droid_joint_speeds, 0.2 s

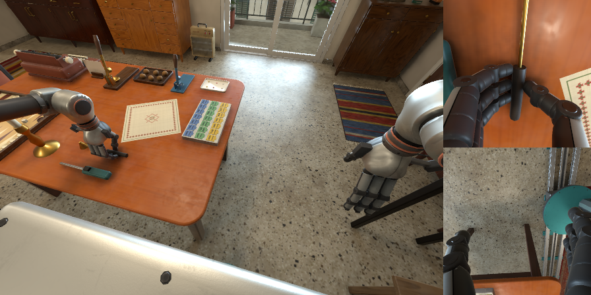R joints 82 61 -75 143 94 -98 -98, 418 -262 174, 0 0 -100, -100 1 0, 126, tips 0 -75 145, 23 74 147, 0 74 147, -23 74 147. L joints 99 86 -121 93 -91 69 7, 427 556 19, 0 0 -100, 100 -1 0, 13, tips 0 16 145, 23 -14 147, 0 -14 147, -23 -14 147. Torso joints 583. Base. Head 14 52. Camera 123 19 586, 60 15 -78, 25 -97 0

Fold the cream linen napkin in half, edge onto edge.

[0.00, 0.00, 0.00, 0.00, 0.00, 0.00, 0.00, 0.00, 0.000, 0.000, 0.000, 0.000, 0.000, 0.000, 0.000, 0.000, 0.000, 0.000, 0.000, 0.000, -0.04, 0.03, 0.04, -0.25, 0.09, 0.00, -0.30, 1.00, 0.000, 0.000, 0.000, 0.000, 0.000, 0.000, 0.000, 0.000, 0.000, 0.000, 0.000, 0.000, 0.000, 0.000, 0.000, 0.00, 0.00, 0.00]
